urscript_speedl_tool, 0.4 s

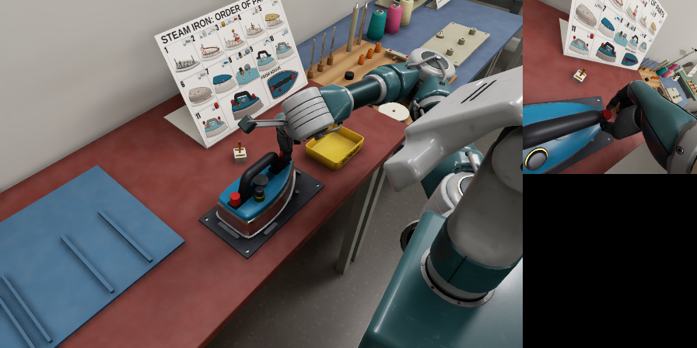R 52 598 631, 1 100 3, -13 -3 99, 11, tips 15 29 124, 15 66 126, 6 43 74, -10 40 66, -21 39 60. Base. Camera 707, 0 72 69, 100 0 0

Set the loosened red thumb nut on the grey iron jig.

speedl(in_tool([0.000, 0.000, 0.000, 0.00, 0.00, 0.00]), a=5)
rq_move(255)
set_thumb([0.001, 0.021, -0.004])
set_index([0.005, -0.028, -0.006])
set_middle([0.000, 0.000, -0.008])
set_ring([0.000, 0.000, -0.008])
set_little([-0.001, 0.000, -0.004])
set_base([0.000, 0.000, 0.000])
